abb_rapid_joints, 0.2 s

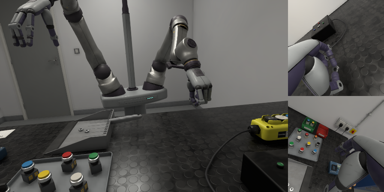R joints -3 10 83 -44 59 43, 514 -430 1154, 0 0 -100, 85 -53 0, 106, tips 16 -12 136, 28 115 137, 5 116 138, -18 116 134. L joints -16 46 95 -78 23 73, 664 76 879, 0 1 -100, -99 11 0, 0, tips 17 -36 113, 24 -64 114, 5 -35 92, -11 -30 82. Camera 1174 -301 1112, -91 30 -28, 33 94 -7
T_ROB_R: MoveAbsJ [-2.9,9.7,83.3,-44.3,59.0,42.9], vmax, fine, tool0;
T_ROB_R: g_MoveTo 105.6;
T_ROB_R: Set_thumb [16.4,-12.1,135.7];
T_ROB_R: Set_index [28.4,114.7,137.3];
T_ROB_R: Set_middle [5.5,115.6,137.8];
T_ROB_R: Set_ring [-17.6,115.8,133.9];
T_ROB_L: MoveAbsJ [-16.4,46.4,94.8,-78.0,22.8,73.1], vmax, fine, tool0;
T_ROB_L: g_MoveTo 0.0;
T_ROB_L: Set_thumb [17.2,-35.5,113.0];
T_ROB_L: Set_index [24.3,-64.4,113.9];
T_ROB_L: Set_middle [5.5,-34.6,92.4];
T_ROB_L: Set_ring [-10.9,-29.5,82.3];

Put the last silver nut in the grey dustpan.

T_ROB_L: MoveAbsJ [-21.2,46.9,96.6,-75.3,19.1,67.4], vmax, fine, tool0;
T_ROB_L: g_MoveTo 0.2;
T_ROB_L: Set_thumb [17.8,-36.3,112.6];
T_ROB_L: Set_index [24.3,-62.6,113.0];
T_ROB_L: Set_middle [5.5,-34.5,92.7];
T_ROB_L: Set_ring [-10.9,-29.3,82.6];
